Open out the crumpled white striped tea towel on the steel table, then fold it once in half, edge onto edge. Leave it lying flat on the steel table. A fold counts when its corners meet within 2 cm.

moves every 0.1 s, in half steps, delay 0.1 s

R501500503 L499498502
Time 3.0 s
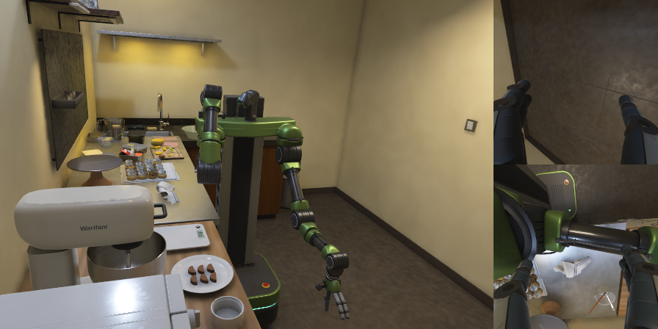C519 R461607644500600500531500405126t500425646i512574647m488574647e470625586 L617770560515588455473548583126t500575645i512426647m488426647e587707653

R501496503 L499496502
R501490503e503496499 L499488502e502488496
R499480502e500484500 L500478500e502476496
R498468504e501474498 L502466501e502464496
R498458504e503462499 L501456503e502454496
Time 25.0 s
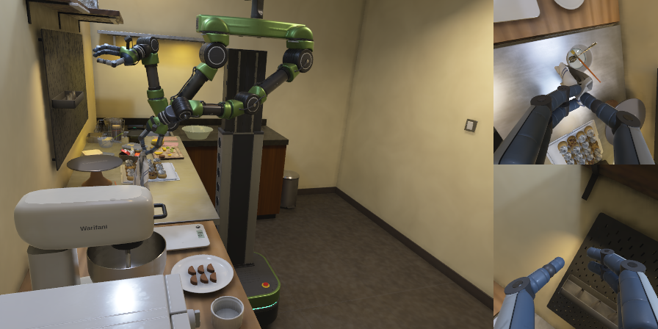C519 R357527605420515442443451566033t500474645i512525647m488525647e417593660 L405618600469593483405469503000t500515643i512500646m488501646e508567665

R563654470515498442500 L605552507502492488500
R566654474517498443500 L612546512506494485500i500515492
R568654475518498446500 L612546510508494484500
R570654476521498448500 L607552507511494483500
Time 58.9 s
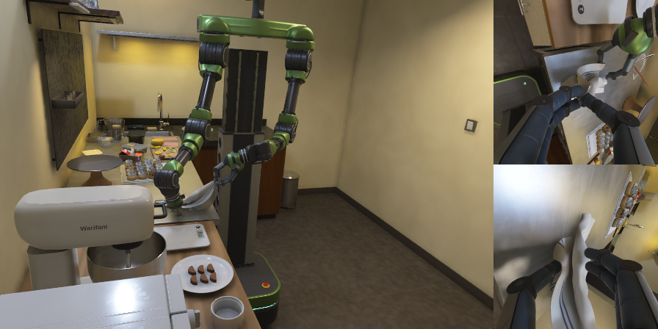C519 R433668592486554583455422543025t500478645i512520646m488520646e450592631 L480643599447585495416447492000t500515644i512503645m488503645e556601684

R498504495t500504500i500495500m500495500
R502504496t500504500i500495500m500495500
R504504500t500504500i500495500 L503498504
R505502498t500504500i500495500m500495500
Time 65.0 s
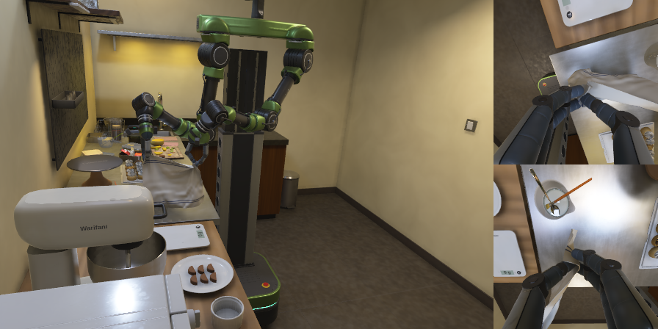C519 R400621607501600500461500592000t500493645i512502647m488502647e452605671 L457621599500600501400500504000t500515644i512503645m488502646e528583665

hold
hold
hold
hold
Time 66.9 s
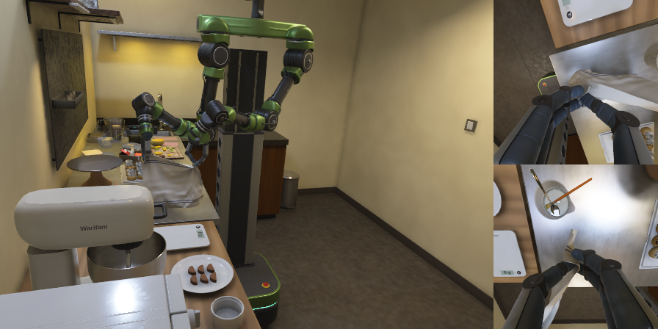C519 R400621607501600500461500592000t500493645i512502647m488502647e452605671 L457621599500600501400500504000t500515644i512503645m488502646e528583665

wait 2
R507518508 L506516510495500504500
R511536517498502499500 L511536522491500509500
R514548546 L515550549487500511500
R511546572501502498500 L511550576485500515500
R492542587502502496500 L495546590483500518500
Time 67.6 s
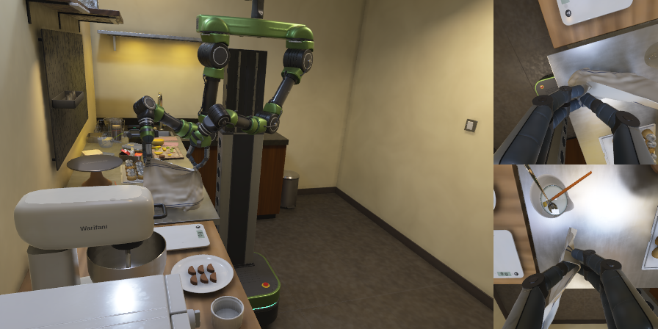C519 R401627610501600500462501592000t500493645i512502647m488502647e458606676 L458627603495600496400495504000t500515644i512503645m488502646e534591673

R470542586504504497500 L472544590484500521500
R443540576505504496500 L447542578483500523500
R433542566506502497500 L434542569481500522500
R443548565507502495500 L445548568481500524500
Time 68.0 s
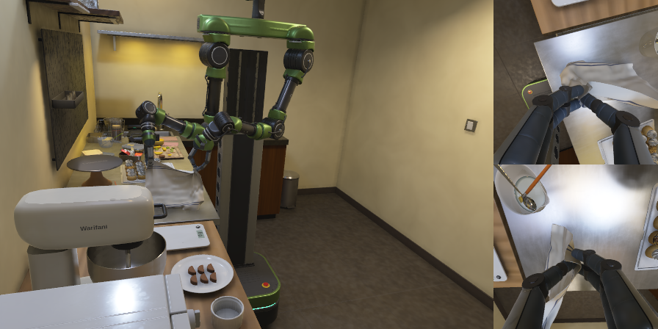C519 R396635625503600502463500593000t500493645i512502647m488502647e459606678 L453635618483598486402483505000t500515644i512503645m488502646e539598687

R465556570507502495500 L468556572479500527500
R497562578510502494500 L500564580478500529500
R518564580510500494500 L523568585476500528500
R530564580512500495500 L533570586475500525500
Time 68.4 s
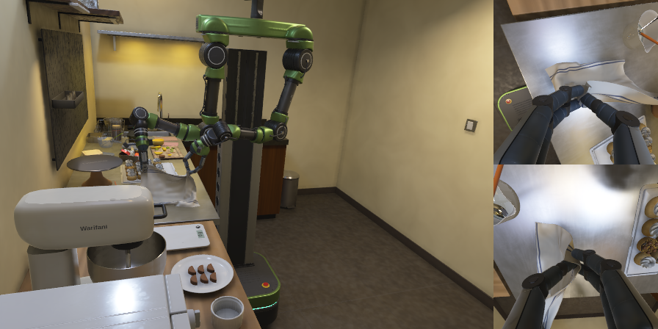C519 R390645636507600506464497593000t500493645i512502647m488502647e461606679 L447645629469591474405470508000t500515644i512503645m488503645e550604700

R531566578512498495500 L534570581476498523500
R529568577513498493500 L530572580476498519500
R527570576513496493500 L528572579477496513500
R523568576511496497500 L525572577477494501500
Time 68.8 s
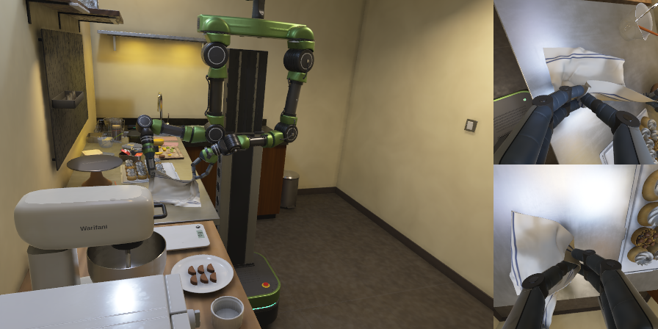C519 R396657650511599513463492593000t500493645i512502647m488502647e467606680 L452657643457582461410459512000t500515644i512503645m488503645e564606711

R520564572509494500500 L523566576478492495500
R517552561508494502500 L516554563481492490500
R514538546507496504500 L510538549485494490500
R510528532504496505500 L505528537489494487500
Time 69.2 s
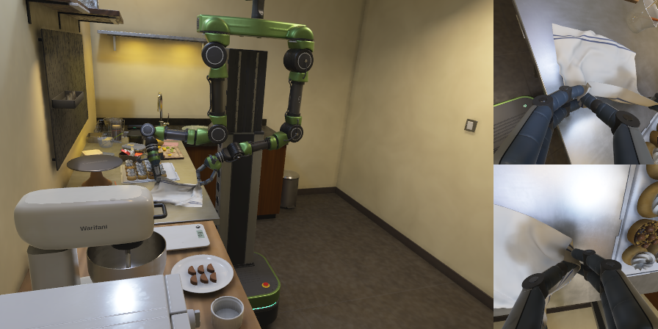C519 R399667662511598518460488591000t500493645i512502647m488502647e471606680 L456668655462577449408463513000t500515644i512503645m488503645e569606714

R507522524 L504520527492494489500
R505514516503498504500 L502512517495496493500
hold
hold
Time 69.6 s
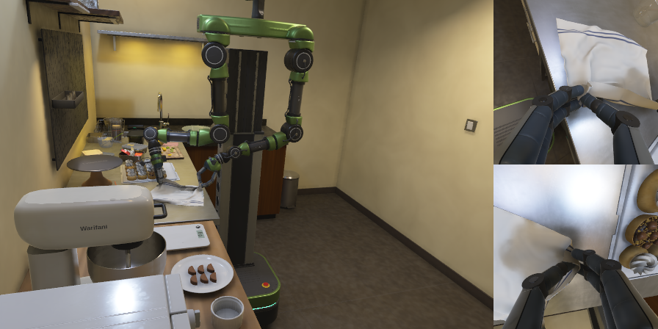C519 R400671666509598520459485590000t500493645i512502647m488502647e473605680 L456671659468577445406469512000t500515644i512503645m488503645e568606714

hold
hold
L502498501
hold
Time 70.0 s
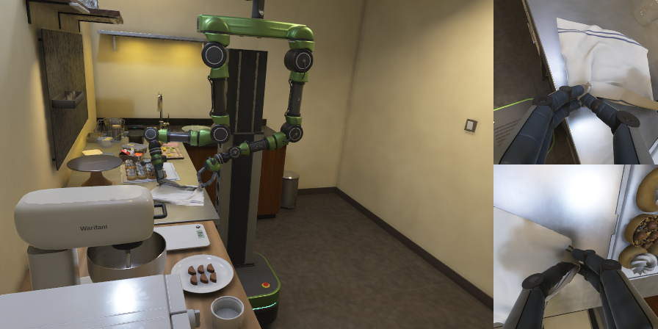C519 R400671666508598521459485590000t500493645i512502647m488502647e473605680 L456671659468577445406469512000t500515644i512503645m488503645e568606714

R501500498
hold
hold
hold
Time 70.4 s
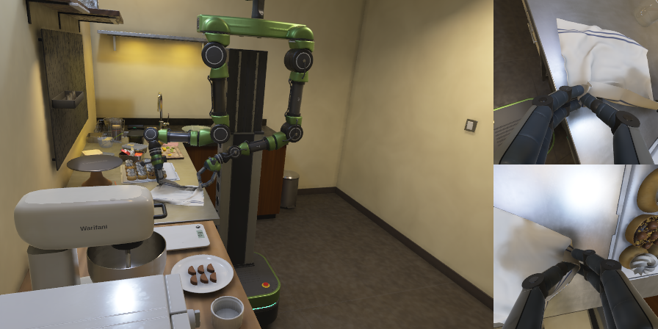C519 R400671665508597521459485590000t500493645i512502647m488502647e473605680 L456671659468577445406470512000t500515644i512503645m488503645e568606714

R501488489499500497500 L504492493503502504500
R503476477497502496500 L506484485506502510500
R505464466496502495500 L508476477509504514500
R508454455495502497500 L508468468510504515500
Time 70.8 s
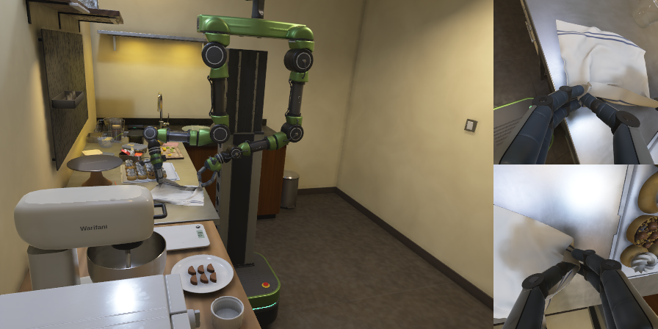C519 R400668662510598519460486591000t500493645i512502647m488502647e472606681 L457669657464577447407465512000t500515644i512503645m488503645e570606714

R510444444495502497500 L509460462513504514500
R509434432494502499500 L506450455514504512500
R509424423491504500500 L507444449517504507500
R510418417488502501500 L507440445520502501500
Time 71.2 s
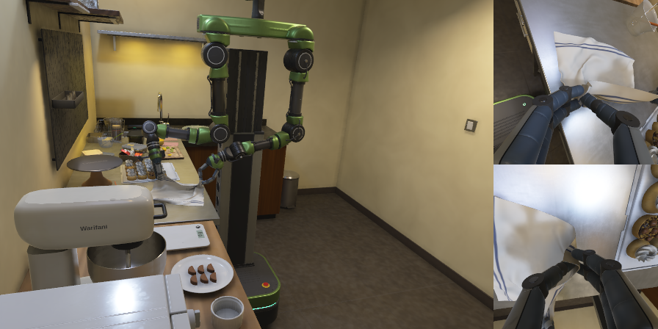C519 R401658651511598516461489591000t500493645i512502647m488502647e471606682 L458662650458579455410458511000t500515644i512503645m488503645e570606715

R513416412484502500500 L506438442522502496500
R514416410484500500500 L507438440523500492500
R514418410482498500500 L508440438523498487500
R514418410482496500500 L508440438523498483500
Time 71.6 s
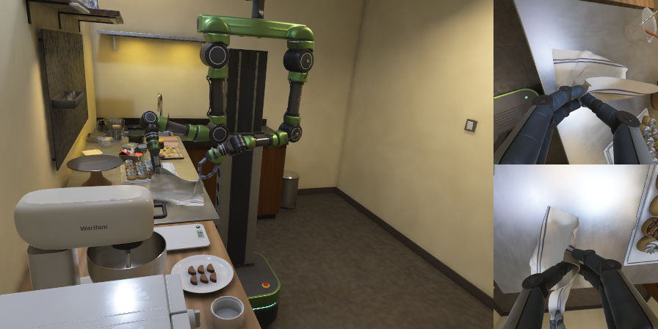C519 R403643635510599508461497592000t500493645i512502647m488502647e467606681 L459651640461585466408460506000t500515644i512503645m488503645e564606711

R514420410483494498500 L508442438524498481500
R515420408484492496500 L509440437524498481500
R515420408484490496500 L509440437521496482500
R515424413484490496500 L509444441518496483500
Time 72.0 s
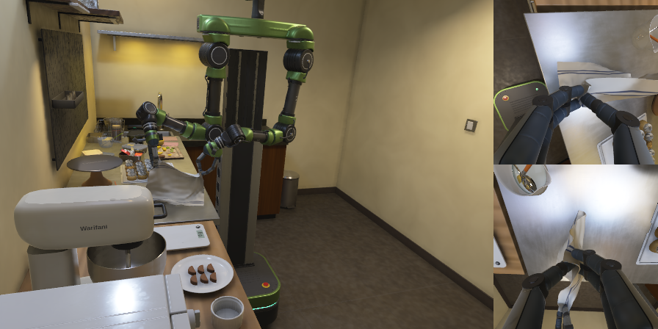C519 R405630619512599499457506590000t500493645i512502647m488502647e460606678 L460642629471593478405470500000t500515644i512503645m488502646e554605701

R515434426486490497500 L506452451518496483500
R510450447488492496500 L505464464514498487500
R506472472 L503478481509500491500
hold
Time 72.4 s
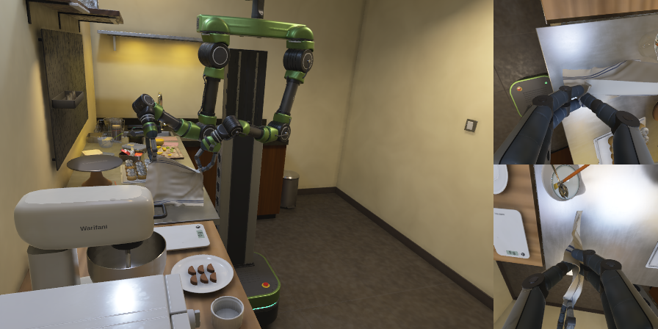C519 R407620607514599493453513587000t500493645i512502647m488502647e454606673 L461635621479597487402479497000t500515644i512503645m488502646e547602692

hold
hold
hold
hold
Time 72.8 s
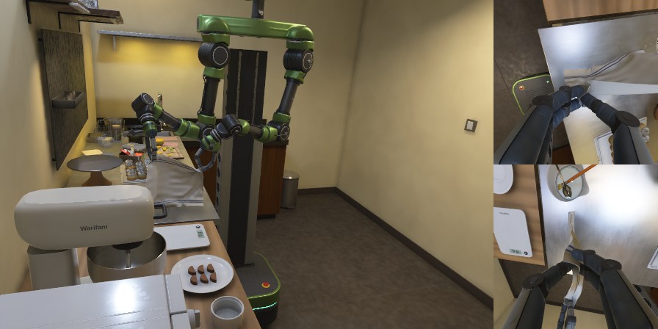C519 R407620607514599492453513587000t500493645i512502647m488502647e453606673 L461635622480597487402479497000t500515644i512503645m488502646e547602692

R501498503
L501500503
hold
L500500504
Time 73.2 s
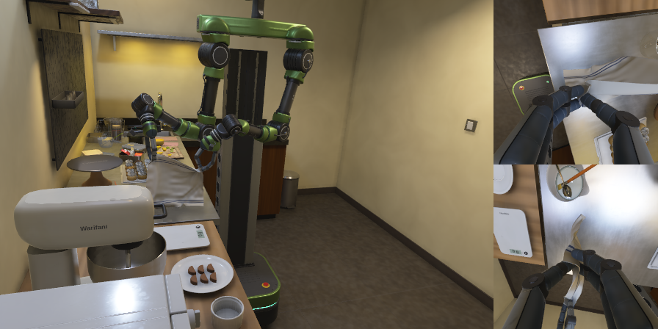C519 R407620607514599492453513587000t500493645i512502647m488502647e453606673 L461635622480597487402479497000t500515644i512503645m488502646e547602692

hold
hold
hold
hold
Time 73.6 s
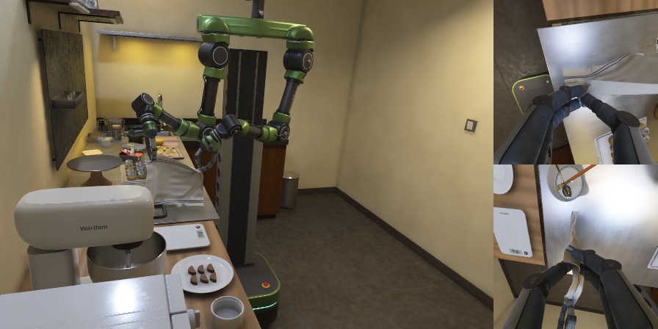C519 R407620607514599492453513587000t500493645i512502647m488502647e453606673 L461635622480597487402479497000t500515644i512503645m488502646e547602692

hold
hold
hold
hold
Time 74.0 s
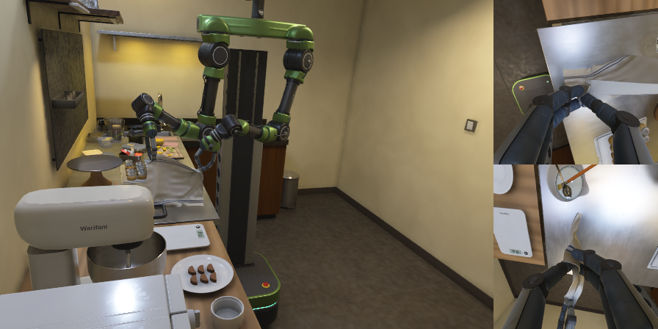C519 R407620607514599492453513587000t500493645i512502647m488502647e453606673 L461635622480597487402479497000t500515644i512503645m488502646e547601692

hold
hold
hold
hold
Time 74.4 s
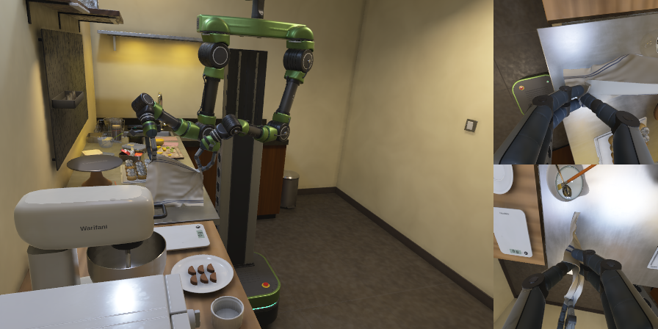C519 R407620607514599492453513587000t500493645i512502647m488502647e453606673 L461635622480597487402479497000t500515644i512503645m488502646e547602692

hold
hold
hold
hold
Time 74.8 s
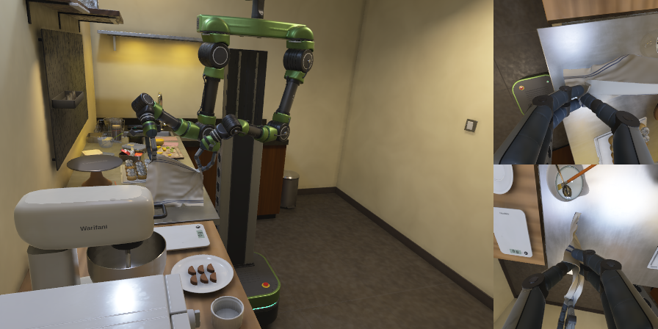C519 R407620607514599492453513587000t500493645i512502647m488502647e453606673 L461635622480597487402479497000t500515644i512503645m488502646e547602692

hold
hold
hold
hold
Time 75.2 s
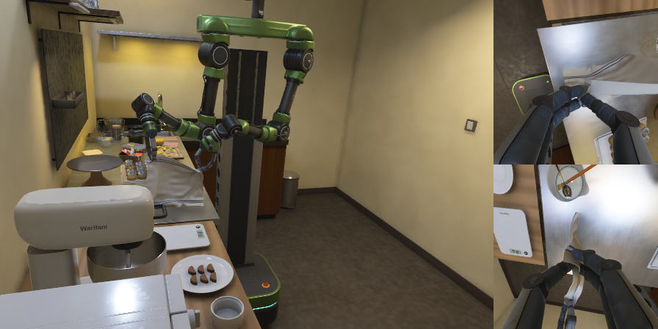C519 R407620607514599492453513587000t500493645i512502647m488502647e453606673 L461635622480597487402479497000t500515644i512503645m488502646e547602692

R501500507500502500500 L503498504499500502500
R495512527503506504500 L501500512495500509500
R486528552506512510500 L498502524493502517500
R480542584509516514500 L494506540489504524500
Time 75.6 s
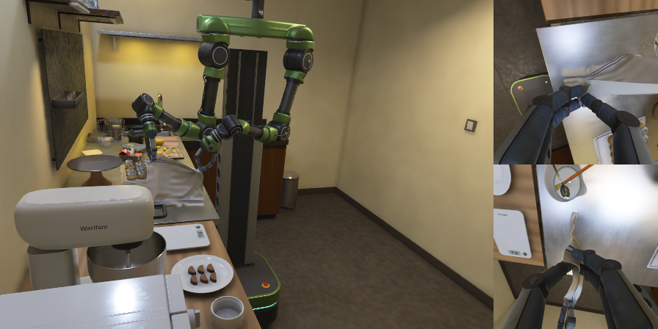C519 R406622610512599494455511589000t500493645i512502647m488502647e456606675 L460635623476596485403475497000t500515644i512503645m488502646e549602694

R476550608509518514500 L492510553489506528500
R477550624510518512500 L489516562487506529500
R477546628511518513500 L488524569486506531500
R481548621513514509500 L486536577486504531500
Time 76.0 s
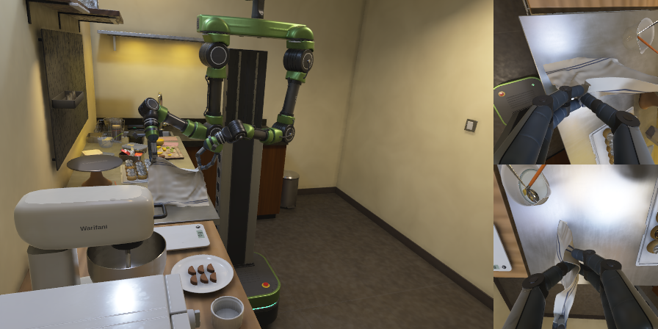C519 R402631630504600498465504594000t500493645i512502647m488502647e467606681 L458638632459589480409459503000t500515644i512503645m488503645e557605704

R483554611514512508500 L486546581486504531500
R487564597514508503500 L489556585484502530500
R490572583513504500500 L493562585483502527500
R492574575513500498500 L495566586482500520500
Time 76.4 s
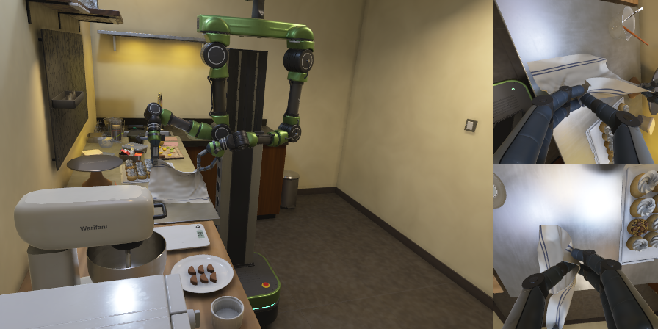C519 R399642647502600505470496595000t500493645i512502647m488501647e474605682 L455646646444578473418444509000t500515644i512503645m488503645e568606714

R493574569511498497500 L496566584483498516500
R494564562509498496500 L494558574483496507500
R496554550508496498500 L496550562485496499500
R496532532 L497528539
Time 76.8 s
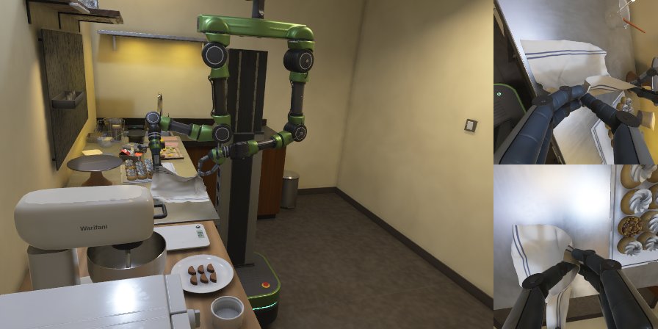C519 R398653658504599511469491595000t500493645i512502647m488501647e475605681 L454657659440572464420441514000t500515644i512503645m488503645e574606718

L499514520
R500502504 L500502504498500499500
hold
hold
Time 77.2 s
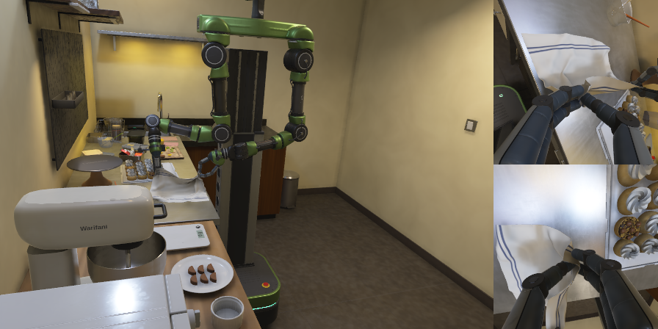C519 R397655660504599512468490594000t500493645i512502647m488501647e475605680 L454659661442572463419443515000t500515644i512503645m488503645e575606717

hold
hold
hold
L502498501
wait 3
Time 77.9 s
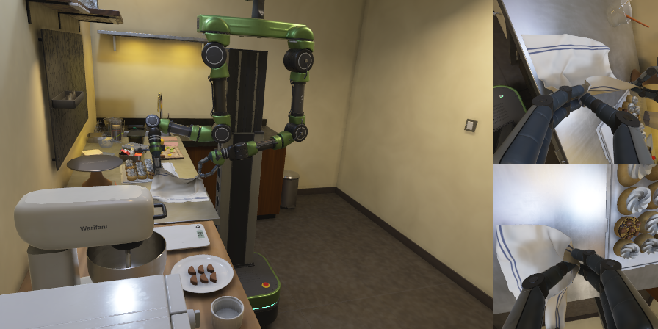C519 R397655660504599512468490594000t500493645i512502647m488501647e475605680 L454658661442572463420442515000t500515644i512503645m488503645e575606717

R503486490501500503500 L503492495507502504500
R506470476503498506500 L505484487514506508500
R509450462504496509500 L503472477519508508500
R512438452504496509500 L504468471520508504500
R515430447502496510500 L503464470522506498500
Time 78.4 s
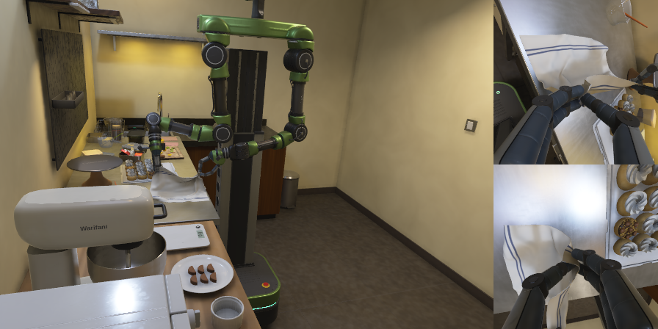C519 R398650656500599514467487593000t500493645i512502647m488501647e475605682 L454655659438573470422439513000t500515644i512503645m488503645e573606717

R515430447501496512500 L503464470521504491500
R512438452499496511500 L502466471519502485500
R509450462497496510500 L502472476517500482500
R505468478497496505500 L503484486
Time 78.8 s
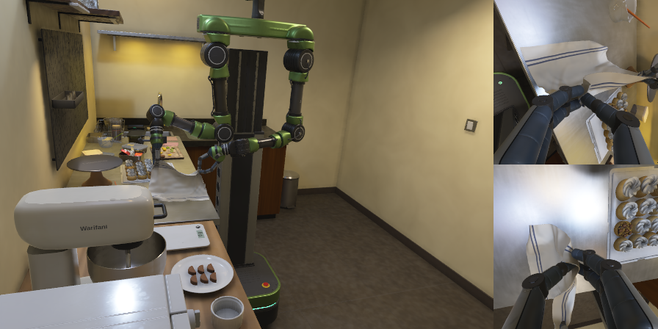C519 R400639647493599515466484593000t500493645i512502647m488501647e475605684 L454650654441579481419442507000t500515644i512503645m488503645e569606715

hold
R503496499
L501498503
L501498503500500500500
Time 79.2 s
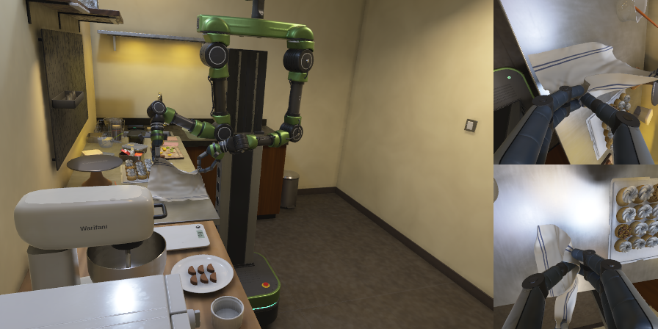C519 R400636645491599514465484592000t500493645i512502647m488501647e474605684 L455648652445582483417445505000t500515644i512503645m488503645e568606714

hold
hold
R497498530507502508500 L498500517506506506500
R494496558515506515500 L494502533512510511500
R491494581520506518500 L493502546517514516500
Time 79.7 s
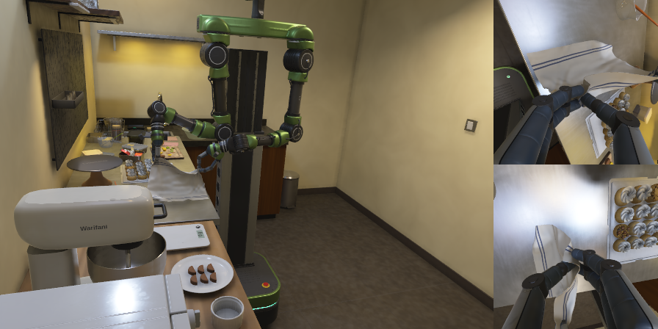C519 R399636648488598517466480592000t500493645i512502647m488501647e477605685 L454649654443581487418443505000t500515644i512503645m488503645e568606714

R492492582520506518500 L493502546516514517500
R496494559516504513500 L495500534511512513500
R497496530
hold
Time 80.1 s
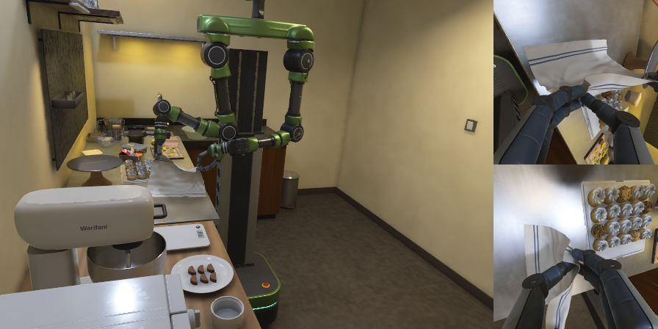C519 R398635659481595527471469591000t500493645i512502647m488501647e482604685 L453649661436577497423436507000t500515644i512503645m488503645e568606715

R499500502 L500500500502500501500
hold
hold
hold
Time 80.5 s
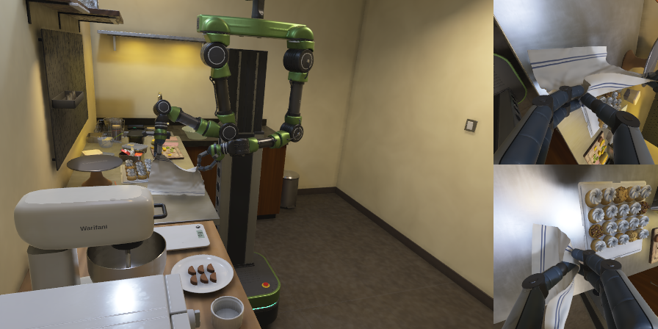C519 R398635659481594527471468590000t500493645i512502647m488501647e482604685 L452649661436577498423436506000t500515644i512503645m488503645e568606715

hold
hold
hold
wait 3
R495512504503500495500 L500504509505502498500
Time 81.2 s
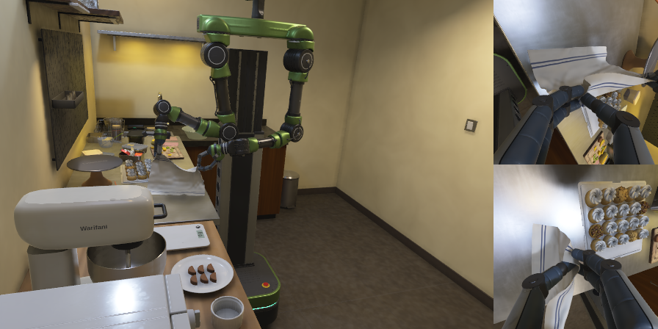C519 R398635659481594527471468590000t500493645i512502647m488501647e482604685 L452649661436577498423436506000t500515644i512503645m488503645e568606715

R488528510505502491500 L497508514511502497500
R479546514507502488500 L490516522517502498500
R474556515508502486500 L484520526518502496500
R469562515506502485500 L477524526519504494500
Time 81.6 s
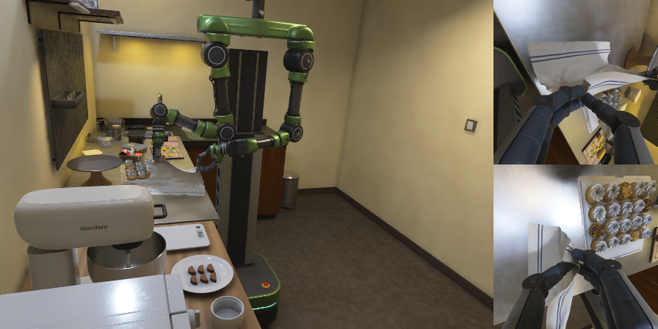C519 R395642661487594530470467590000t500493645i512502647m488501647e477605683 L451651664437578505422437502000t500515644i512503645m488503645e567606713

R468564513506500485500 L474524527519504494500
R470556509505500487500 L476522523518502492500
R476544507506500489500 L479518518515500492500
R486526506 L487510511510500494500
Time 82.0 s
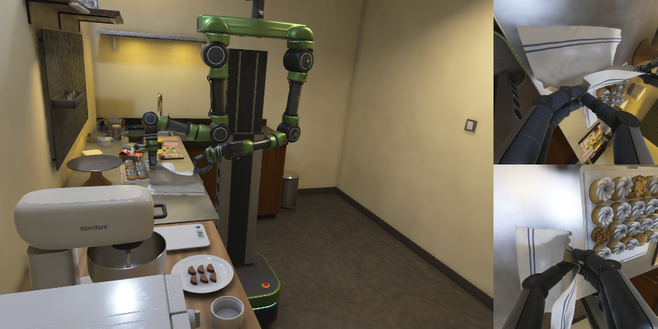C519 R390652663495594534468467589000t500493645i512502647m488501647e469606681 L447655668441579515420441496000t500515644i512503645m488503645e563606710

hold
L501500503501500498500
L504498502
hold
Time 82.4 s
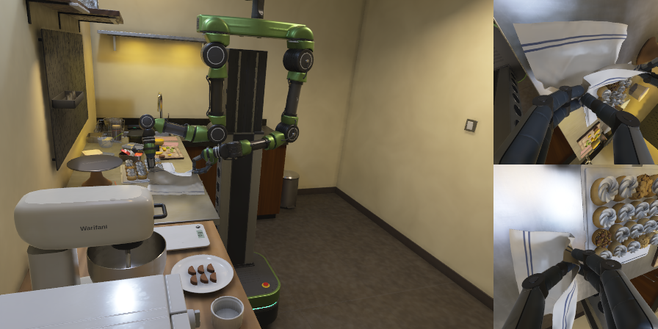C519 R389653663497594535467466588000t500493645i512502647m488501647e468606681 L446656668442580516419442495000t500515644i512503645m488503645e562606710

hold
hold
R505506487506502501500 L505504496500498496500
R512512473512502502500 L510508490501496489500
R519522456516504504500 L515516481500494482500
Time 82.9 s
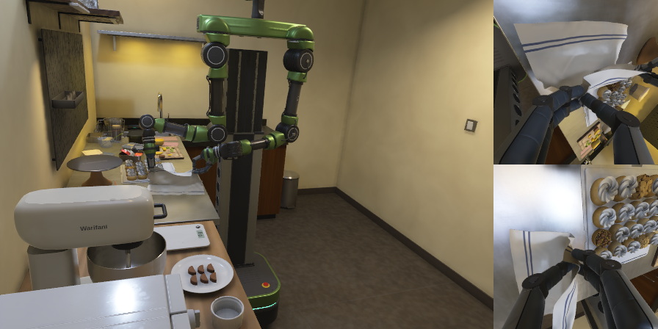C519 R389654662496593536468465588000t500493645i512502647m488501647e468606681 L446656668443581516418443495000t500515644i512503645m488503645e561606709

R522532446518504505500 L519522474499492477500
R521540443519506508500 L519530469496490473500
R521546443520506509500 L518536466497488471500
R518548449520504509500 L515540467495488470500
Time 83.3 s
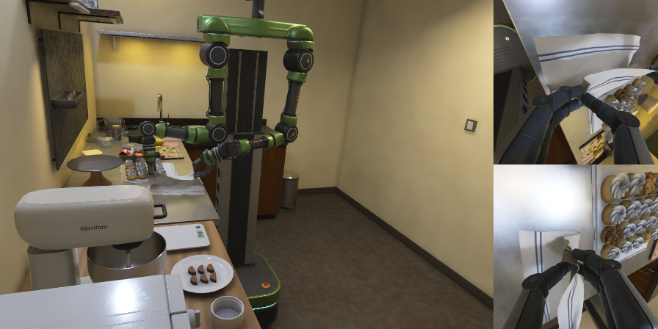C519 R392660653495588547472454584000t500493645i512502647m488501647e467606682 L449661663454588513411455491000t500515644i512503645m488503645e559606708

R518550453518504509500 L513542466495488470500
R514546462516504508500 L511540472496490473500
R512540470516504508500 L510536478497490476500
R509534480514504508500 L508532486496492478500
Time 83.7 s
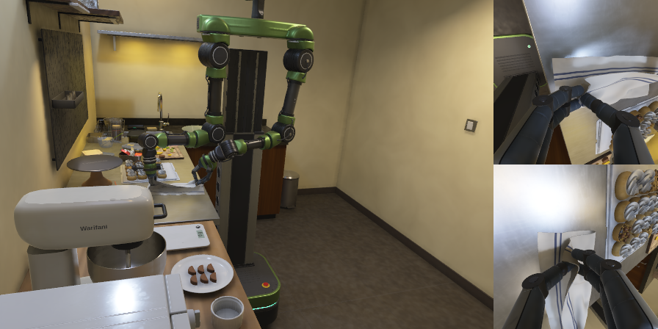C519 R395669645491581558477442578000t500493645i512502647m488501647e463606680 L452669657470595508405472485000t500515644i512503645m488502645e554605704

R508526486512504507500 L506524489497492480500
R504516493506502506500 L503514495499494486500
hold
hold
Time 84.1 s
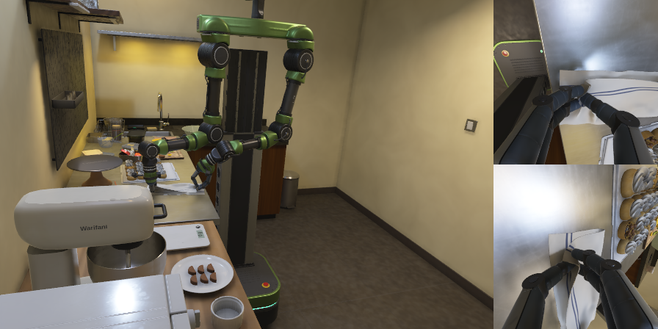C519 R396673643490577563480436575000t500493645i512502647m488501647e461606679 L452672655479598506404481481000t500515644i512503645m488502646e551604703

hold
hold
R501498503500500500500
hold
